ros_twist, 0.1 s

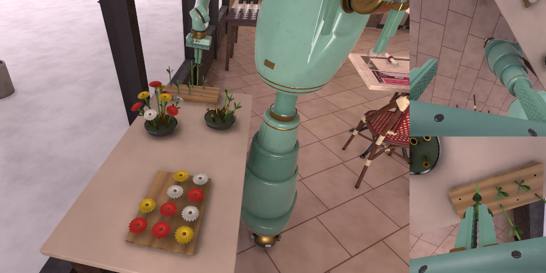R 274 -353 1075, -1 -12 -99, 73 -68 8, 5. L 312 386 1394, 0 0 -100, 0 -100 0, 110. Base. Camera 817 686 1551, -38 -68 -63, -87 49 0

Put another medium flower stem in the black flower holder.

right_twist: {linear: {x: -0.011, y: 0.228, z: -0.024}, angular: {x: -0.11, y: -0.02, z: -0.16}}
right_gripper: {position: 0.000}
left_twist: {linear: {x: 0.000, y: 0.000, z: 0.000}, angular: {x: 0.00, y: 0.00, z: 0.00}}
left_gripper: {position: 0.110}
cmd_vel: {linear: {x: 0.000, y: 0.000}, angular: {z: 0.00}}
